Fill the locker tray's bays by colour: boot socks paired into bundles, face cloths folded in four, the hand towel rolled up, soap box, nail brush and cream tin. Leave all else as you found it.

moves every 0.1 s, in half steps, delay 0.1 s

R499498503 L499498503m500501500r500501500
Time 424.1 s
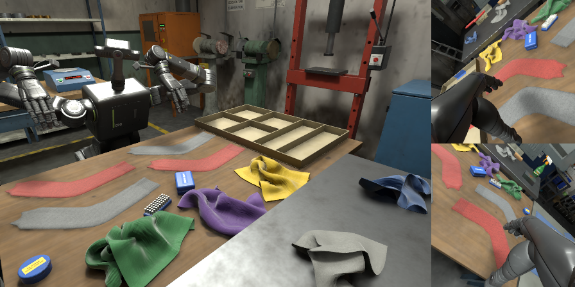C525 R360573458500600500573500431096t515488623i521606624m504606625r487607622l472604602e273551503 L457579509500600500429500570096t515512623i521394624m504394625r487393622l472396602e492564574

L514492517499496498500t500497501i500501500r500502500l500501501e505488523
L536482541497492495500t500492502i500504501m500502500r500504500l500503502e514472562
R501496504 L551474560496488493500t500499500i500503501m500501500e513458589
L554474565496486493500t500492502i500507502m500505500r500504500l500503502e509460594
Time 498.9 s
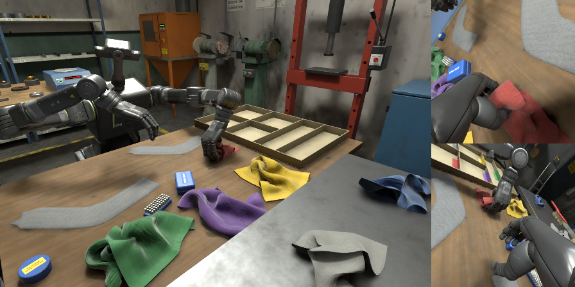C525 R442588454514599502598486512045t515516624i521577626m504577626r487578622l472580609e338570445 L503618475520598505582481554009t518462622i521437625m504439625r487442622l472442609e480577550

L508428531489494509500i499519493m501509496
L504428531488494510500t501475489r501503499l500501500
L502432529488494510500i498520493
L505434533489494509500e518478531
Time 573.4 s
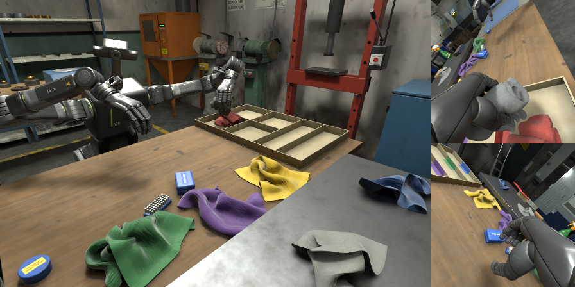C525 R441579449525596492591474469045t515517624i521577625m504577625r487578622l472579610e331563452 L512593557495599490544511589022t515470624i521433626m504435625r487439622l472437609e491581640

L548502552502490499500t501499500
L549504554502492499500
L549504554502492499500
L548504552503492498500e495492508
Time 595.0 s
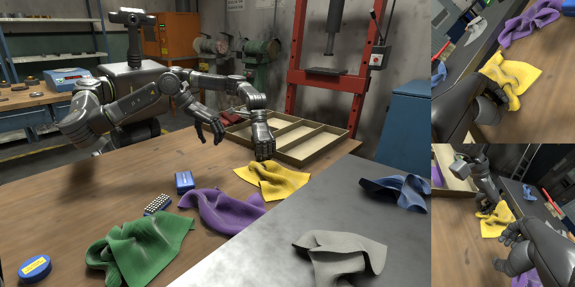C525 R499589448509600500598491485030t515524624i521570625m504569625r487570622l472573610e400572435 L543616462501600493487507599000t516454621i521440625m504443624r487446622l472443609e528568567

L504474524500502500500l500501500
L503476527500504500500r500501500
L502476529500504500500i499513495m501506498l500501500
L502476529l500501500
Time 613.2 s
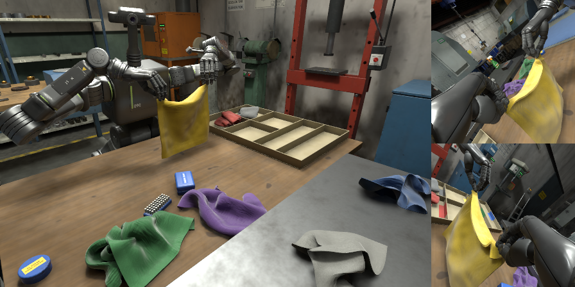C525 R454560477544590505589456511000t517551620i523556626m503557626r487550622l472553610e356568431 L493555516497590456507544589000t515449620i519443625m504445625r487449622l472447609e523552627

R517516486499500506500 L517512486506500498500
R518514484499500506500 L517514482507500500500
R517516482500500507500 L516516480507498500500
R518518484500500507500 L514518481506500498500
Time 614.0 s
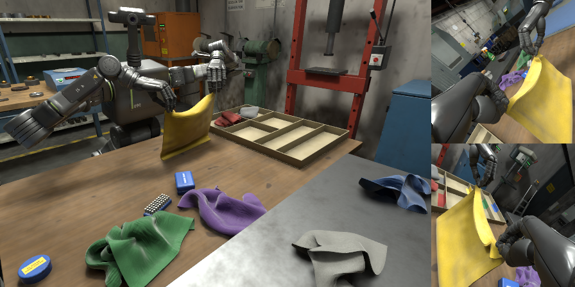C525 R462568470535594504593465511000t517551620i523556626m503557626r487550622l472553610e363571431 L501563509498594465508535593000t515449620i519443625m504445625r487449622l472447609e527553619

R519524481500500507500 L519526478508500497500
R517524482500500507500 L519524481508500497500
R518524484498500508500 L519524481507500500500
R520522482497500507500m501490496 L519524481507500500500
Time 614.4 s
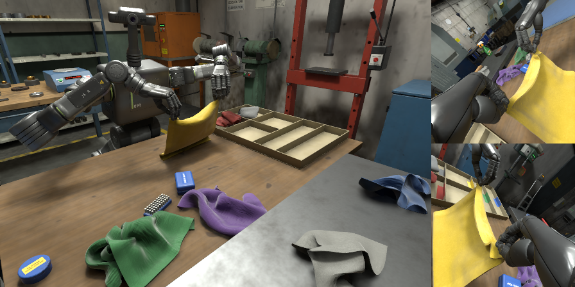C525 R465573467530595504595470511000t517551620i523556626m503557626r487550622l472553610e366572431 L504568506498595470508530595000t515449620i519444625m504445625r487449622l472447609e528554614

R522524483499500506500 L520526482509498499500
R520524482500500507500 L520526482508498497500
R520524482498500508500t502517491i497483493l501499500 L519526481506500498500
R520524482498502508500 L517524482507500500500
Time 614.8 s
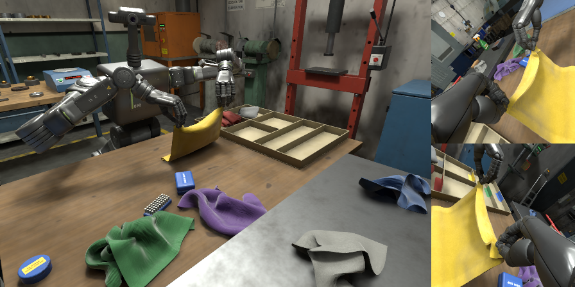C525 R470579462524597504596476512000t517551620i523556626m503556626r487550622l472553610e370574431 L509575501499597476507524597000t515449620i519444625m504446625r487449622l472447609e530555610

R520526482498502508500 L519522481509500499500
R519526481498500508500t502518490m501490495 L517522479509500499500e504494469
R519526481498500508500 L517526479509500499500
R520526482498500508500 L517526479508500497500
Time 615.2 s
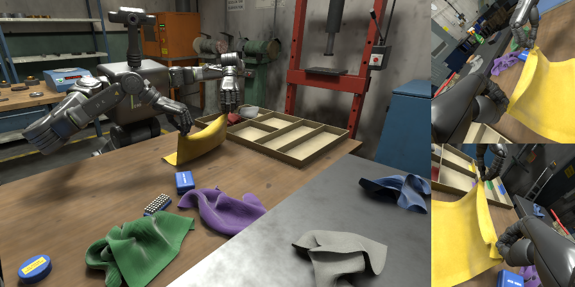C525 R474586458517598502598483512000t517551620i523556626m503556626r487550622l473552610e375575431 L514581497498598483508518598000t515449620i519444625m504446625r487449622l472447609e531555604

R521526481498500508500 L520528480509500499500
R521526481498500508500 L520526480509500499500
R520524482499500510500 L522526479509500499500
R520524482499500510500 L521524477509500499500
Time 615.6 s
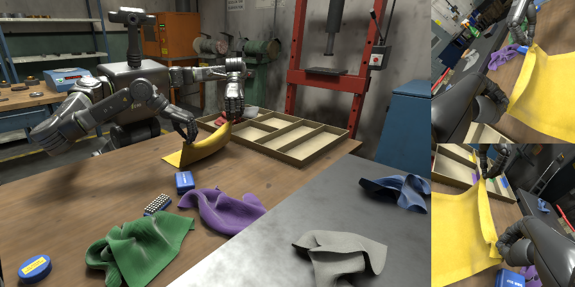C525 R478591454512599502599488512000t517551620i523556626m503556626r487550622l473552610e379577431 L517586493499599488508512599000t515449620i519444625m504446624r487449622l472447609e531556598

R521524481498500508500 L521526477509500499500
R520522482498500508500 L519526481509500499500
R510514489 L512516490
hold
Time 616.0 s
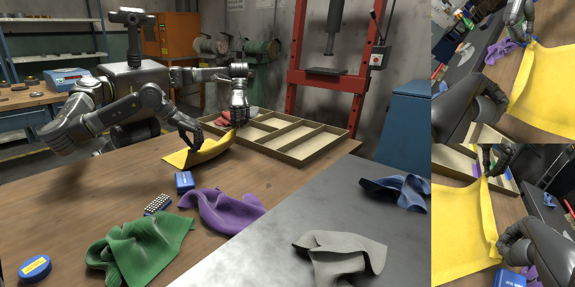C525 R483597450504600501599496512000t517551620i523556626m503556626r487550622l473552610e385577432 L523593488499600496508504600000t515449620i519444625m504446624r487449622l472447609e532557592

hold
hold
hold
R500498500
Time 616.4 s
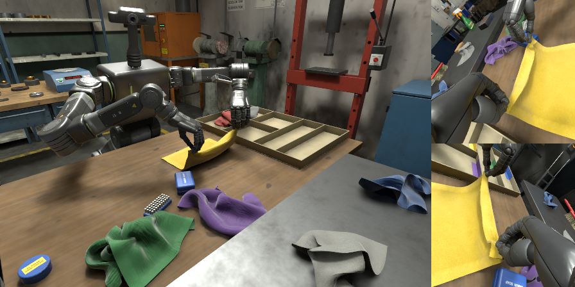C525 R483597450504600501599496512000t517551620i523556626m503556626r487550622l473552610e385577432 L523593488499600496508504600000t515449620i519444625m504446624r487449622l472447609e532558591

L500498500
L500498500
hold
hold
R489496509 L489498509
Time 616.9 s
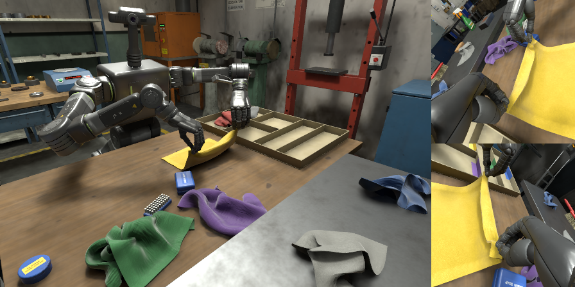C525 R483597450504600501599496512000t517551620i523556626m503556626r487550622l473552610e385577432 L523593488499600496508504600000t515449620i519444625m504446624r487449622l472447609e532558591

R483496518501500497500 L480496518499500498500
R478498521 L476496522497500499500
R480498520501500497500 L479496523496500501500
R480500518501500497500 L481498522
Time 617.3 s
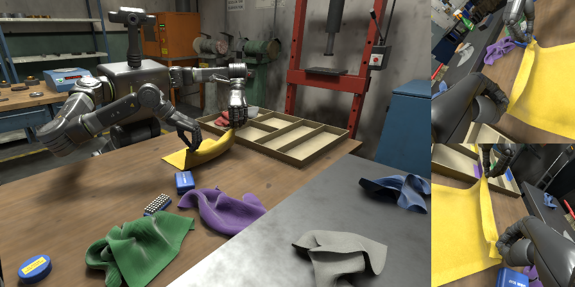C525 R481597452505600501599495512000t517551620i523556626m503556626r487550622l473552610e383578432 L520593491500600495508505600000t515449620i519444625m504446624r487449622l472447609e532558594

R481500519501500497500e479498497 L480500520497500499500
R479502519501500497500 L480504520e499498524
R479504519501500497500 L478506521498500501500e498498523
R479508519 L478506521498500501500
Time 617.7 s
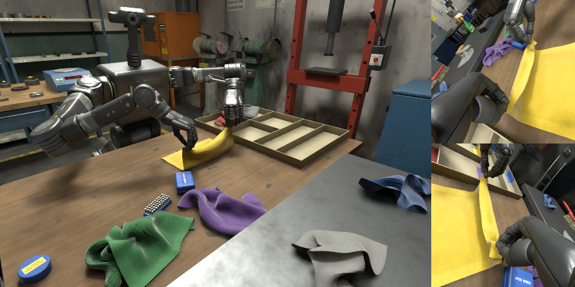C525 R477597456507600501599492512000t517551620i523556626m503556626r487550622l473552610e378578432 L516593495500600492508508599000t515449620i519444625m504446624r487449622l472447609e531558599

R479506519501500497500 L475508521
R479508519 L476510522497500499500
R479510519501500497500 L478510521
R479510519 L478510521497500502500
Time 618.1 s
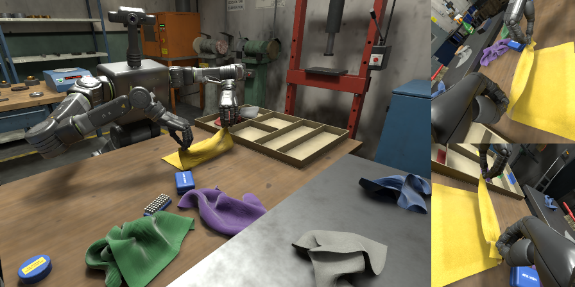C525 R473599460509600502599491512000t517551620i523556626m503556626r487550622l473552610e374579432 L512595499500600491508509599000t515449620i519444625m504446624r487449622l472447609e531559603

R480510518501500497500 L478510521
R484510515 L480512520
R484512515 L479516519
R484514515 L480516518
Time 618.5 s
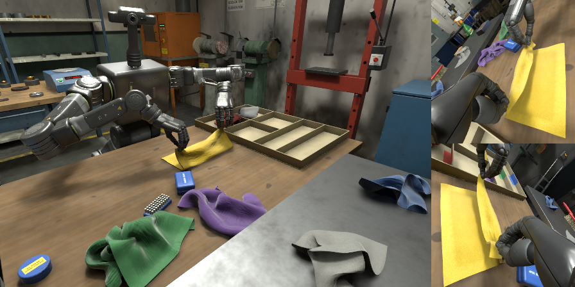C525 R469602463511599502599489512000t517551620i523556626m503556626r487550622l473552610e370581432 L507598503499599489508511599000t515449620i519444625m504446624r487449622l472447609e530560608

R484514513 L482516516
R487514513 L482516516
R489514512 L480518518
R489514512 L483518518
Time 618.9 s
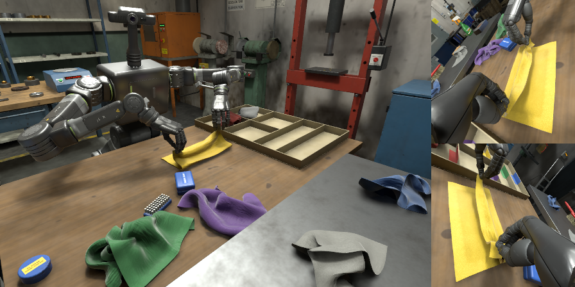C525 R466605466511599502599489512000t517551620i523556626m503556626r487550622l473552610e367582433 L504602507499599489508511599000t515449620i519444625m504446624r487449622l472447609e530562610

R489514512 L483518518
R489510509 L489510512
R495502503 L495502503499500498500
hold
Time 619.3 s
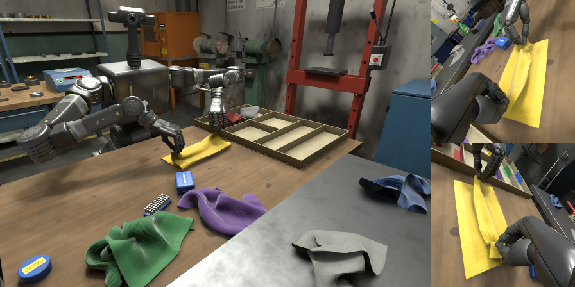C525 R464608468511599502599489512000t517551620i523556626m503556626r487550622l473552610e365584433 L501606510499599490508511599000t515449620i519444625m504446624r487449622l472447609e529563613

L498498501
hold
hold
L498496501
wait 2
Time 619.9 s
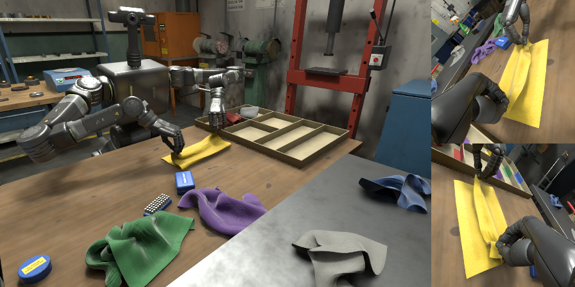C525 R464608468511599502599489512000t517551620i523556626m503556626r487550622l473552610e365584433 L501606510499599489508511599000t515449620i519444625m504446624r487449622l472447609e529563613

hold
R495502503500502500500 L493504507500498500500
R491506508498504501500 L488512510503496501500
R489508509499504503500 L486516511
R491508508 L486516511502496499500
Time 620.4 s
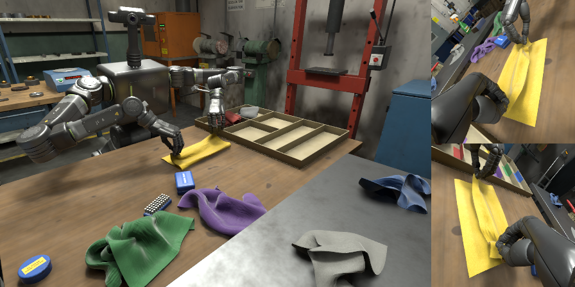C525 R463609469510599502599489511000t517551620i523556626m503556626r487550622l473552610e365584433 L500607511499599490507510599000t515449620i519444625m504446624r487449622l472447609e529564614

R491510508499502503500 L487518513502496499500
R492512510499504503500 L486518511503496501500e500500500
R492512510499504503500 L488518510503498501500
R493512507499502503500 L489518509504498499500
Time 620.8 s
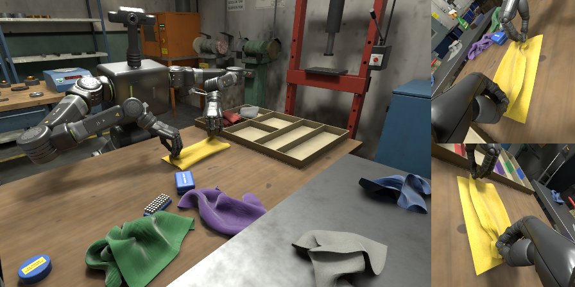C525 R462611470509600501599491508000t517551620i523556626m503556626r487550622l473552610e365585434 L497611513499600491504509600000t515449620i519444625m504446624r487449622l472447609e529565614

R492512505501502504500 L489520509504498499500
R492514505501502504500 L490520507504498499500
R495508503499502503500 L493512504
R497502502
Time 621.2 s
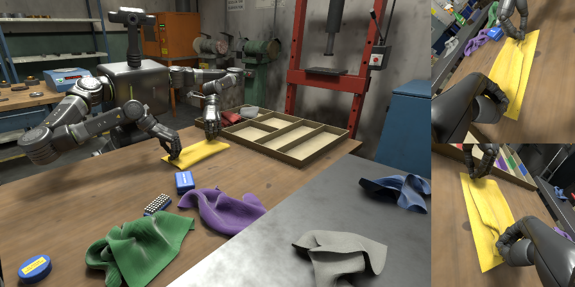C525 R460615471506600501600494507000t517551620i523556626m503556626r487550622l473552610e365586434 L495615515500600494503506600000t515450620i519444625m504446624r487449622l472447609e529566614

hold
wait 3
R498490501 L498492501
R498482501 L498484501
R497476502 L498478501
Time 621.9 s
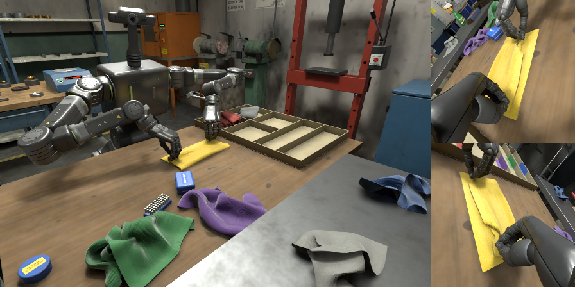C525 R460615472505600501600495506000t517551620i523556626m503556626r487550622l473552610e365586434 L495616515500600495502505600000t515450620i519444625m503446624r487449622l472447609e529566613

R497474502 L498478501
R497476502 L498478501
R495480503 L498480504
R492486505 L494486506
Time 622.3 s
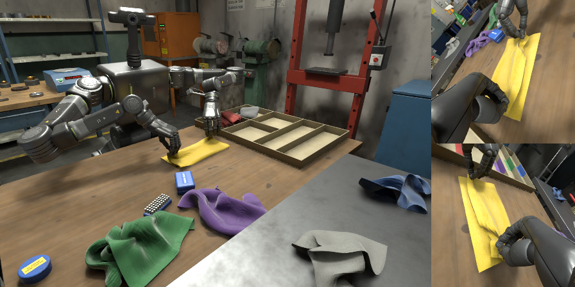C525 R460610472505600501600495506000t517551620i523556626m503556626r487550622l473552610e366584433 L495611515500600495502505600000t515449620i519444625m503446624r487449622l472447609e529565613

R488492508 L492492510
R487498509 L492496510
R487504509 L492500510
R489508509 L491508508
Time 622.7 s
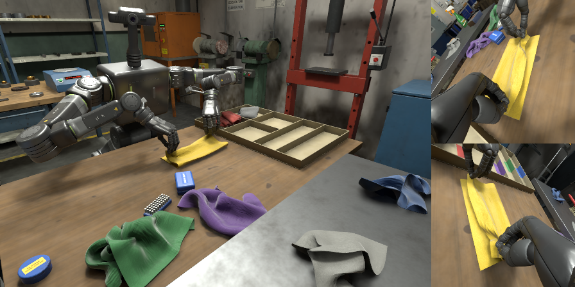C525 R458608473505600501600495506000t517551620i523556626m503556626r487550622l473552610e365583433 L494610517500600495502505600000t515449620i519444625m503446624r487449622l472447609e529564614

R493512507 L493512507
R495514503 L494516506
R495518503 L496520505
R495520503 L496520505
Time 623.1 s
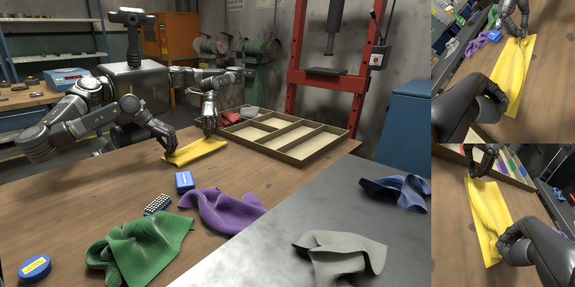C525 R456611474505600501600495506000t517551620i523556626m503556626r487550622l473552610e364585433 L493612518500600495502505600000t515449620i519444625m503446624r487449622l472447609e528565615

R497518502 L496518505
R497510502 L498510504
hold
hold
